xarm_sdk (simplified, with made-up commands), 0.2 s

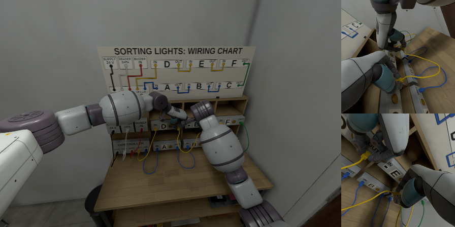R 779 -208 241, 8 -38 -92, 99 -4 10, 3, tips 21 41 153, 24 73 155, 9 56 80. L 811 -51 239, 27 0 -96, -24 97 -7, 1, tips 20 -43 153, 24 -73 154, 9 -56 79. Base. Head 0 29. Camera 156 0 695, 88 0 -48, 0 -100 0
right.set_servo_cartesian([778.6, -208.2, 240.6, 173.6, 21.8, 85.4])
right.set_gripper_position(22)
right.move_thumb(20.8, 41.0, 153.0)
right.move_index(24.0, 73.0, 154.6)
right.move_middle(9.0, 56.0, 79.5)
left.set_servo_cartesian([811.3, -51.0, 238.7, -175.9, 15.3, -164.9])
left.set_gripper_position(9)
left.move_thumb(20.1, -42.6, 153.2)
left.move_index(24.1, -72.7, 154.1)
left.move_middle(9.0, -55.7, 78.9)
base.move(0.0, 0.0, 0.0)
head.move(-0.1, 28.7)

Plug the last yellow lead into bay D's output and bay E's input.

right.set_servo_cartesian([778.9, -208.2, 240.4, 173.6, 21.8, 85.4])
right.set_gripper_position(0)
right.move_thumb(21.7, 46.7, 151.7)
right.move_index(25.0, 67.8, 152.9)
right.move_middle(8.9, 55.5, 80.3)
left.set_servo_cartesian([813.8, -50.5, 238.7, -175.9, 15.4, -164.9])
left.set_gripper_position(0)
left.move_thumb(21.5, -59.8, 147.9)
left.move_index(26.6, -56.9, 148.7)
left.move_middle(9.0, -55.8, 79.2)
base.move(-0.1, 0.0, 0.0)
